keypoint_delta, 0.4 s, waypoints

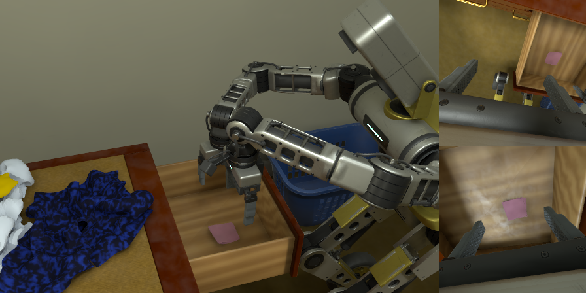R 29 1063 1199, -1 100 0, 93 1 37, 99. L 66 862 890, 0 100 0, -31 0 95, 110. Camera 1802, 2 62 78, 100 -3 0

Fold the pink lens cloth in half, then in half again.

R492487525500501500500501500 L500500500
